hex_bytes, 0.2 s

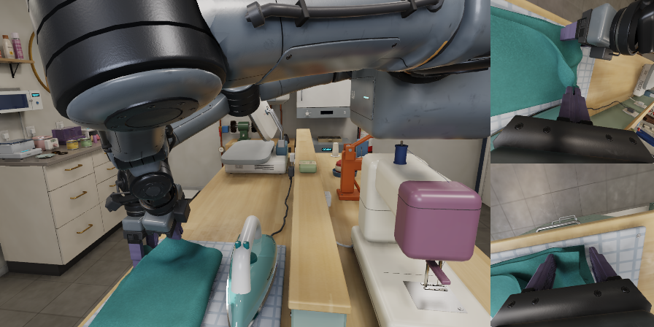R -268 416 698, 0 100 0, 17 0 99, 63. L -165 307 611, 0 81 58, 17 -58 80, 2. Base. Camera 452, -1 25 97, 100 3 0

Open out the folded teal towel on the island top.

7FA84E7A07EE7FA7FA5D2800800800800800800FFF800800800
